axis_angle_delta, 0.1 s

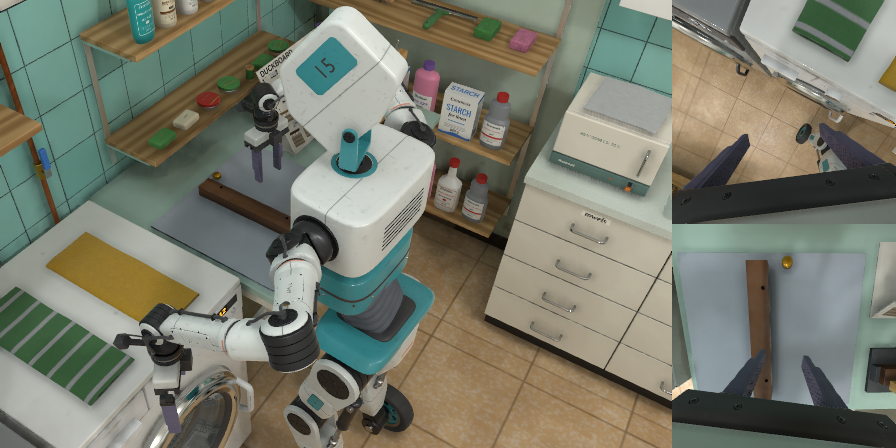R 465 -180 943, 0 -1 -100, -9 -100 1, 66. L 150 517 947, 0 0 -100, 64 -77 -1, 128. Base. Camera -519 990 2254, 38 -60 -71, -82 -57 5

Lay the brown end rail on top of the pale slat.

right position: 0.9 3.3 -3.0; rotation: 0.08 0.02 1.00 5.5
left position: 0.0 0.0 0.0; rotation: -0.99 -0.10 -0.06 0.1
base: 0.0 0.0 0.0
